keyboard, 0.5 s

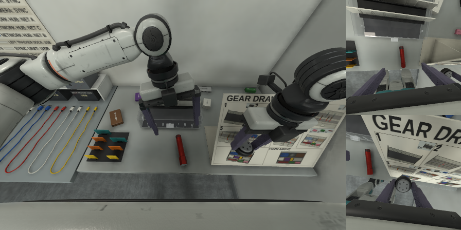R 234 358 154, 0 100 0, 100 0 0, 56. L 11 329 212, 17 98 -13, 97 -15 18, 128. Base. Head 0 52. Camera 514, 0 79 62, 100 0 0

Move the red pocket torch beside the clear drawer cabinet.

R> x7 L> d9 f3 s10 i7 e2 j9
